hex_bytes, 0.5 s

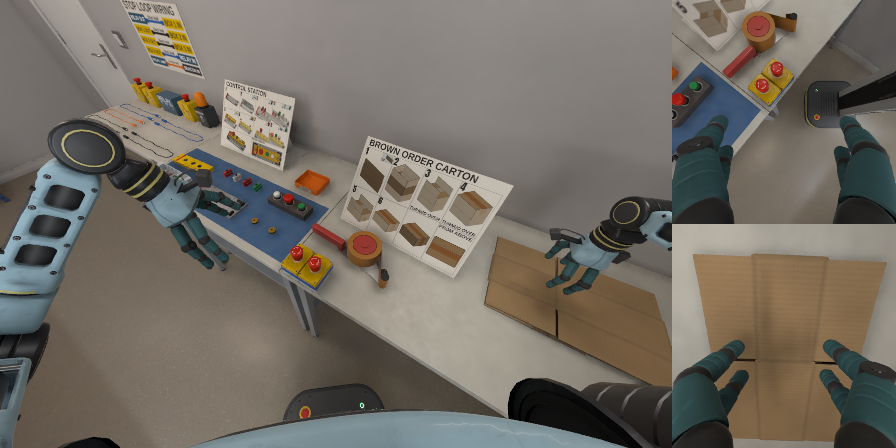R 591 538 285, 0 100 -1, 49 1 87, 81, tips 19 -49 131, 19 48 131, -19 49 131, -19 -49 131. L -232 361 281, 42 91 4, 11 0 -99, 112, tips 19 66 131, 19 -66 131, -19 -66 131, -19 66 131. Base. Head -6 50. Camera 1484, 0 77 64, 100 0 0

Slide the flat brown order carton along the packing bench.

7FA7FC8188007FB81A460800800800800800800800800800800800800803802800800800800000800800800800800800800800800800800800800800800800800
